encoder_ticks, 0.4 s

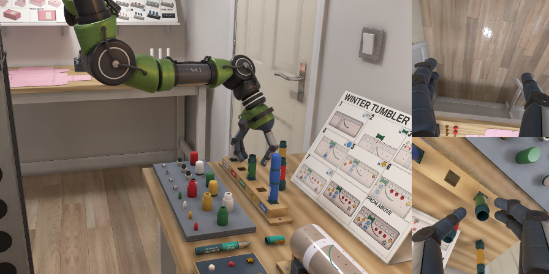R joints -7 7 81 -34 -70 -114, 540 -215 82, -3 3 -100, -61 79 4, 43, tips 0 -31 145, 12 30 147, -12 30 147. L joints 65 31 64 -38 -110 -74, 253 741 198, 0 0 -100, -100 0 0, 126, tips 0 75 145, 12 -74 147, -12 -74 147. Torso joints 802. Base. Camera 22 -1178 519, 34 88 -33, 93 -36 2
1966,2128,2965,1660,1253,754,43,0,-31,145,12,30,147,-12,30,147,2787,2406,2776,1612,795,1208,126,0,75,145,12,-74,147,-12,-74,147,802,0,0,2048

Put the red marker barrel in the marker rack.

1982,2130,3028,1707,1264,613,43,0,-30,145,12,30,147,-12,29,147,2787,2406,2775,1612,795,1208,126,0,75,145,12,-74,147,-12,-74,147,802,0,0,2048
